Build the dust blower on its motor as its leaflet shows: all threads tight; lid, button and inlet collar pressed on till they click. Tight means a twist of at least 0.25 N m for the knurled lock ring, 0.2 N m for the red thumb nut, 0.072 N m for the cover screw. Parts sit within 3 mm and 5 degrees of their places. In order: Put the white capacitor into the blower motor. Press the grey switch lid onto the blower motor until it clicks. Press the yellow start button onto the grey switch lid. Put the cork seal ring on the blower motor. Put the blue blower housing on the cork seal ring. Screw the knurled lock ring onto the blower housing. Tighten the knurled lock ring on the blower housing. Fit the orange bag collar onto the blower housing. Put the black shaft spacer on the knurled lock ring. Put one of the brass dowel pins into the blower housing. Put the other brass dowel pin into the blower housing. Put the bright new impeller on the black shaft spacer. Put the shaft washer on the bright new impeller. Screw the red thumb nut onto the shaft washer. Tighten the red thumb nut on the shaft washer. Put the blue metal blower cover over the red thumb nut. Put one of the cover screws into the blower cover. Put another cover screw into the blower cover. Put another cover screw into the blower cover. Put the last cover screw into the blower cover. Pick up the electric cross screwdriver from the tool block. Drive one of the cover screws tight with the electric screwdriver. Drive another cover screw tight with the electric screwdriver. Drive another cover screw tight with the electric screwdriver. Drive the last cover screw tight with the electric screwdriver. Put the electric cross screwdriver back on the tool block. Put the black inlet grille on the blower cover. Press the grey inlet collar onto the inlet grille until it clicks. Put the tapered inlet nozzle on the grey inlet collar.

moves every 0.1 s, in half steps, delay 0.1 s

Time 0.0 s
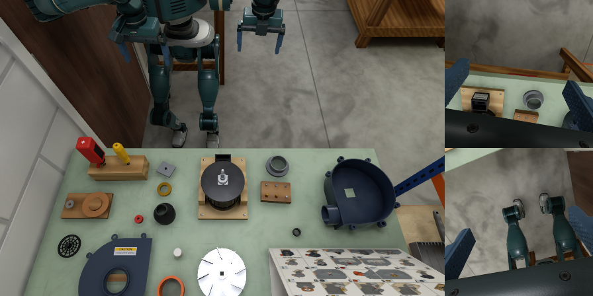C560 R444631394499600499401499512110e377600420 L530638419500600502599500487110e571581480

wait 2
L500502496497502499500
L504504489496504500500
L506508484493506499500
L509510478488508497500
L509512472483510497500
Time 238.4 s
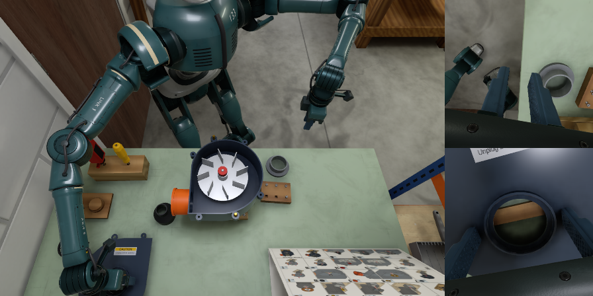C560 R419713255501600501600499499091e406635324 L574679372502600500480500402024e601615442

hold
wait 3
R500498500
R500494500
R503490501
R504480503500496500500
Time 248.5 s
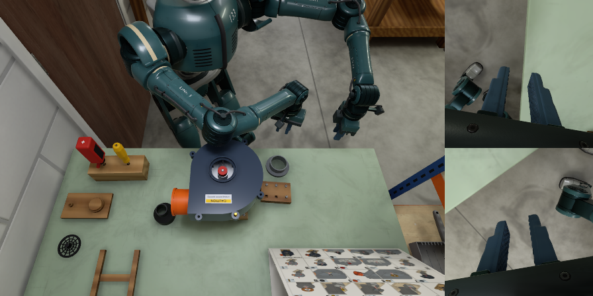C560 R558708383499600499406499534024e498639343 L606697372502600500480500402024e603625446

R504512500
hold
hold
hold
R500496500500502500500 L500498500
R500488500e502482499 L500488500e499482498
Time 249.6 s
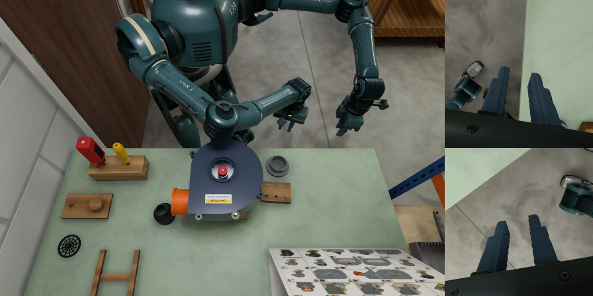C560 R560704384499600499406500535024e499633344 L606689372502600500480500402024e603617446

R500460500e500460500 L500460500e500458500
R500460500e500462500 L500460500e500460500
R500464500e500462500 L500464500e500462500
R499464498e500462500 L500464500e500462500
R500460500e500460500 L500460500e500460500
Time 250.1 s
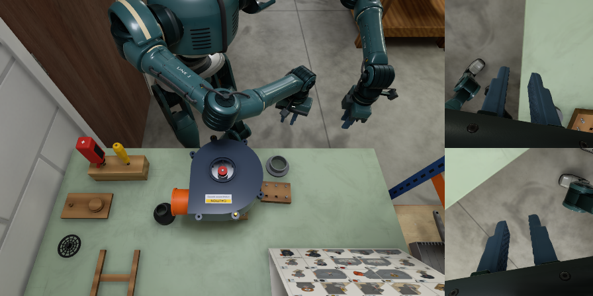C560 R560692384499600499406500535024e499622344 L606677372502600500480500402024e603606446

R500460500e500460500 L500460500e500460500
R500462500e500462500 L500462500e500462500
R500464500e500464500 L500464500e500464500
R500464500e500464500 L500466500e500464500
R500468500e501466502 L500468500e499466498
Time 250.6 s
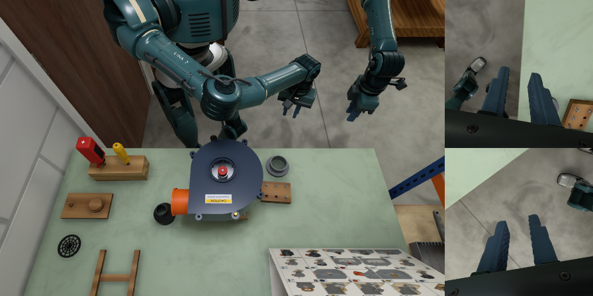C560 R560682384499600499406499535024e499611344 L606667372502600500480500402024e603595446

R500480500e501472502 L500478500e499472498
R500492500e502490504
Re497498499
hold
R500500500
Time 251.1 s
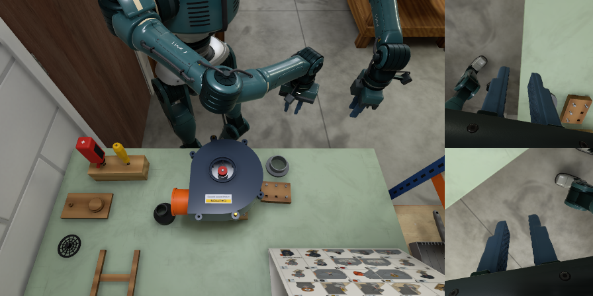C560 R560677384499600499406500535024e499606344 L606662372502600500480500402024e603589446

hold
B500500499
B502503493
B506508482
L502500499 B511513469
B515518457
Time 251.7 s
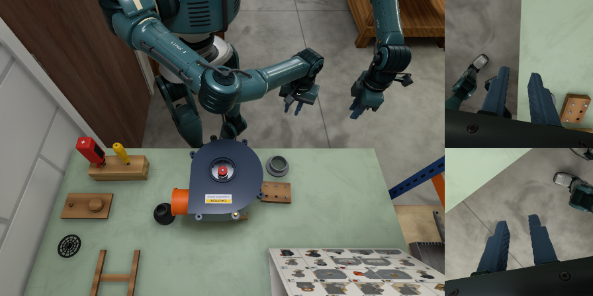C560 R560677382499600499407500537024e498606344 L606662369502600500478500403024e605589443

B518522448
B520525440
B523527433
B525529428
B526531425
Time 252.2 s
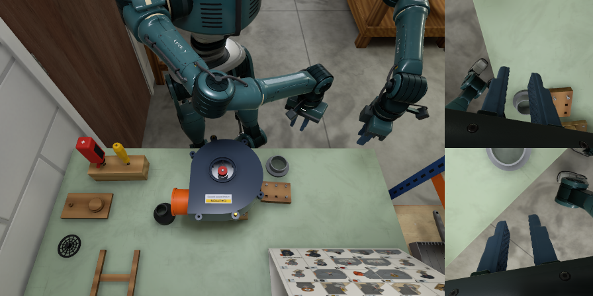C560 R562677365499600499417500556024e494606341 L605662343502600499458500409024e619589415

B526530426
B526529427
B524528431
B522527435
B519523443
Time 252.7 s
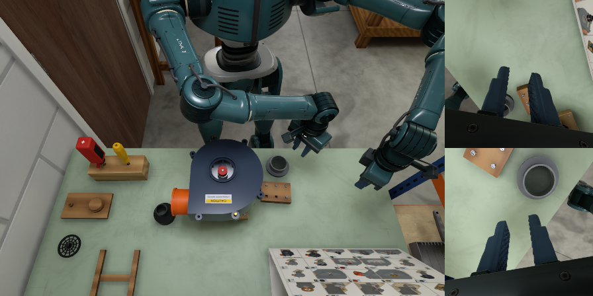C560 R560677341499600500436499577024e487606337 L594662308502600499434500425024e628589374

B516519452
B513515463
B509511474
B504506486
hold
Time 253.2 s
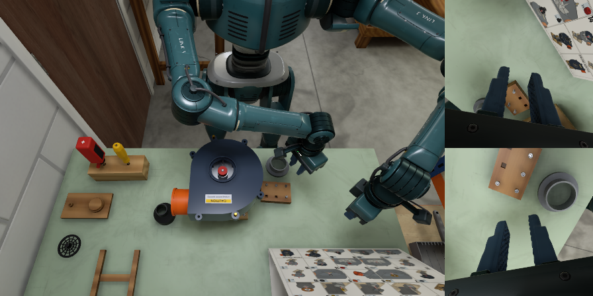C560 R555677328499600500450499586024e483606336 L583662289501600499422501437024e628589348

hold
hold
hold
R500512500
R500526500
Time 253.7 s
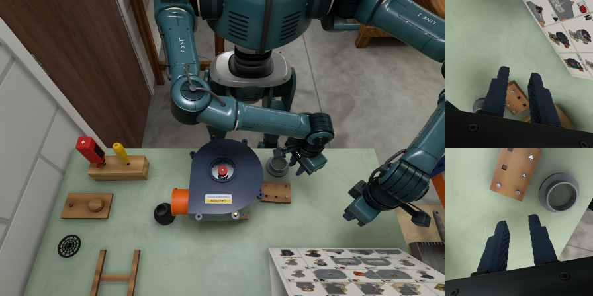C560 R555677328499600500450499587024e483606337 L583662289501600499422500438024e628589348

R499546498
R499566498
R502592499
R504606498
R502596499
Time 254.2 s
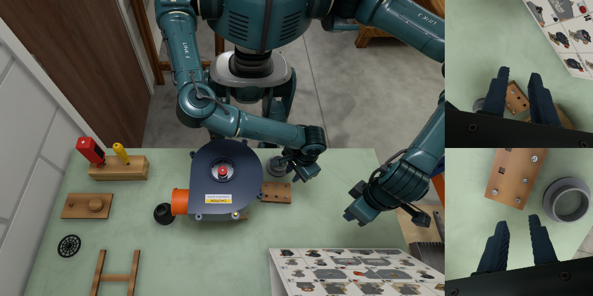C560 R555692328499600500450499587024e485614339 L583662289501600499422500438024e628589348

R501572497
R499548498
R497532499
R497514499
R500504500
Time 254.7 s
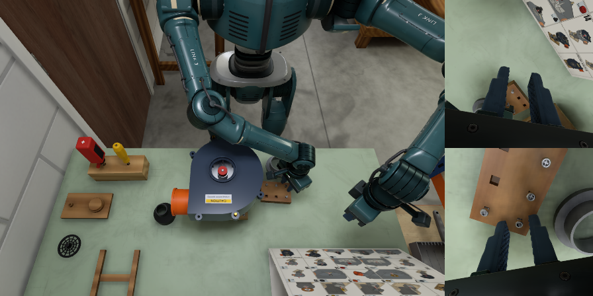C560 R555711327499600500450499587024e490624345 L583662289501600499422500438024e628589348

hold
hold
R500500500500500500476
hold
hold
hold
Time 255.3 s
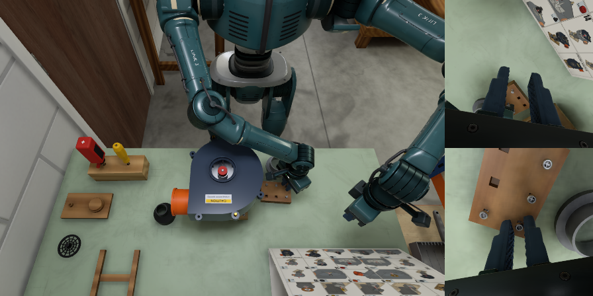C560 R555712327499600500450499587009e490624345 L583662289501600499422500438024e628589348

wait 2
R500498500
R500496500
R499494498
R499488498
R500480500
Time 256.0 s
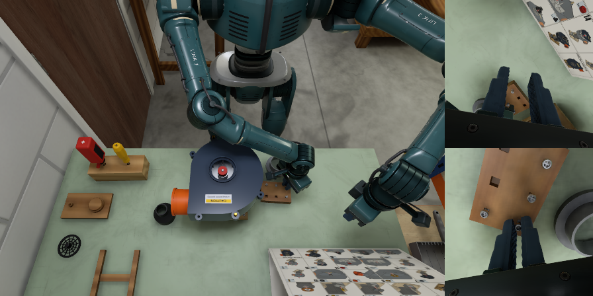C560 R555711327499600500450500587008e490624345 L583662289501600499422500438024e628589348

R496470500
R492460497
R488444493
R482426491500498500500
R475410485
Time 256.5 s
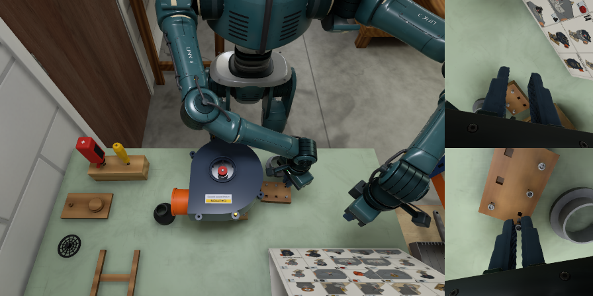C560 R553701326499600500450500587008e485618341 L583662289501600499422500438024e628589348

R470398479503498501500
R467398476503498501500
R464402475501496502500
R458404478
R453406480500496500500
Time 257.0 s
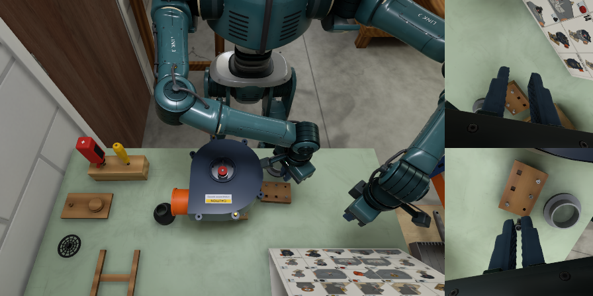C560 R545674321499600500448500585008e473603335 L583662289501600499422500438024e628589348

R446418475500496500500
R437430465501496502500
R428448461501496502500
R421462455500494500500
R413476452500494500500
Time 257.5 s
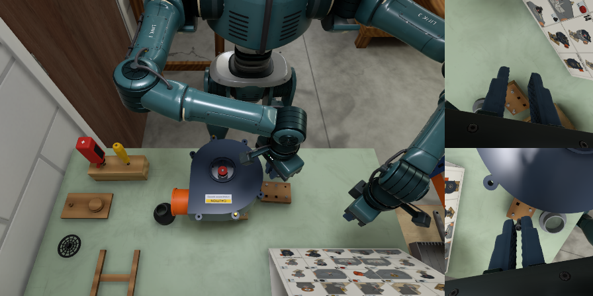C560 R529652313499600500445500583008e458591335 L583662289501600499422500438024e628589348

R410484454500494500500
R407490453500494500500
R406496451501494502500
R406506451501494502500
R408516450500494500500
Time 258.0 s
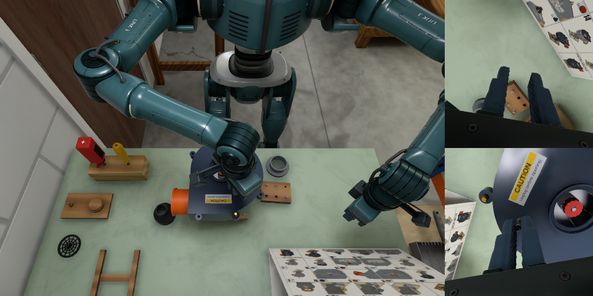C560 R504648300499600500440500580008e440589339 L583662289501600499422500438024e628589348

R423520454500494500500
R440522462498496501500
R461522474498498501500
R480520485
R491512491
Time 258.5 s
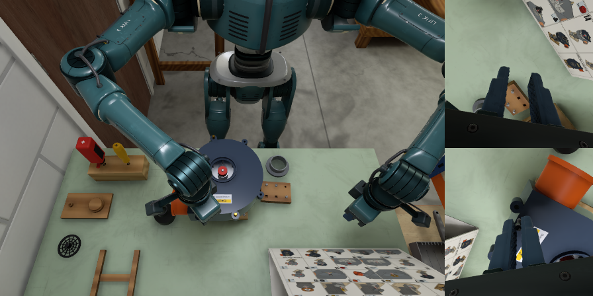C560 R485653289499600500436500577008e432592343 L583662289501600499422500438024e628589348

R496506497
R500504500500498500500
hold
hold
hold
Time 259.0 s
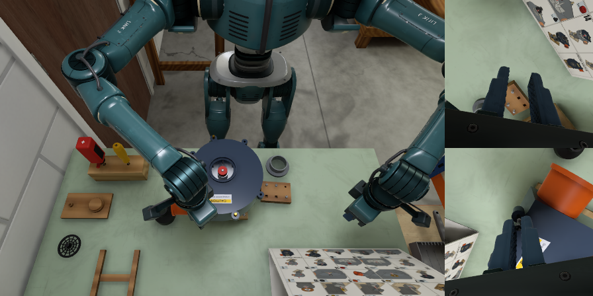C560 R483655287499600500436500577008e432593343 L583662289501600499422500438024e628589348

hold
R502502499
R504506498
R504510498
R502510499
R500510500
R501510502
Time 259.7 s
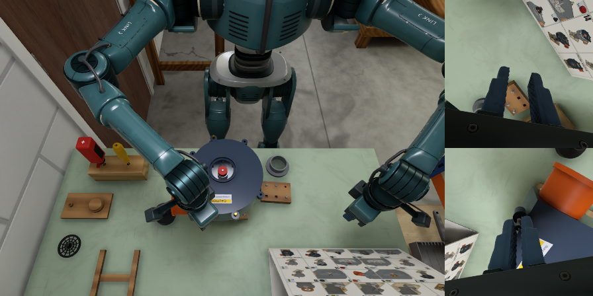C560 R484657287499600500436500577008e433594343 L583662289501600499422500438024e628589348

R501510502
R498510501
R500512500
R500510500
R501508502
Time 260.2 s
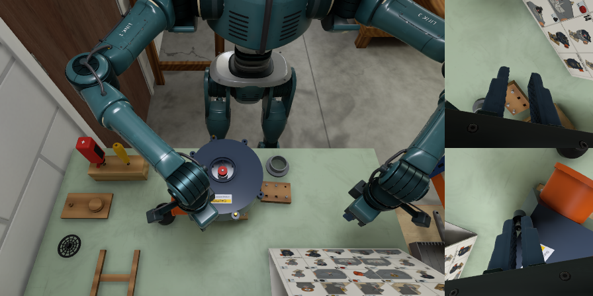C560 R484660287499600500436500577008e433595343 L583662289501600499422500438024e628589348

hold
hold
R500500500500500500515 L494506505500506500500
R500500500500500500510 L486512513500514500500
L477522526500526500500
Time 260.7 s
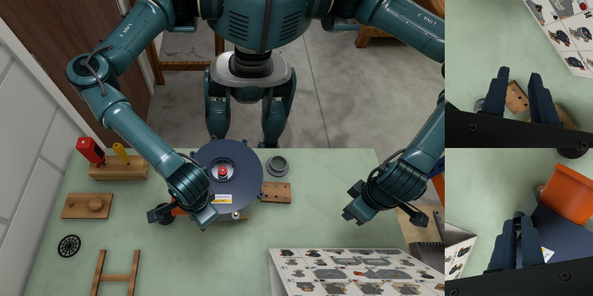C560 R484661288499600499436500577012e433596343 L582663290501600499420500440024e628590347

L467532538500538500500
L457546549500550500500
L448554558500558500500
R500498500 L444556560500562500500
R500492500 L441556559501564502500
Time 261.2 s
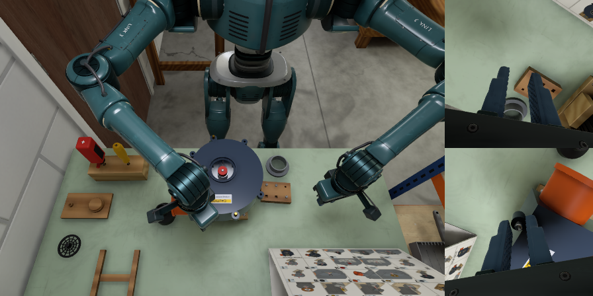C560 R484661288499600500436500577018e433596343 L570674303501600498402501481024e627594347

R501486502 L440560561501564502500
R501482502 L439564564500566500500e462524480
R496476506 L443562562500564500500e460524481
R489470514 L448556558500560500500
R478466528 L452554549501552502500
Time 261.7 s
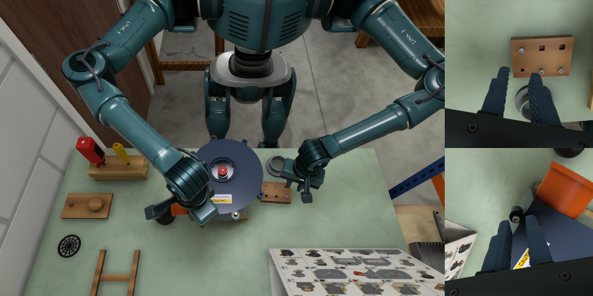C560 R483656289499600499436500577018e432594343 L553691320500600498409500542024e618601343

R469466543500500500506 L462552536499540503500
R458462557 L478552524498526501500
R451460565503500501500 L489550514500514500500
R454470562 L495542504
R460482552e457488540 L498534501500502500500
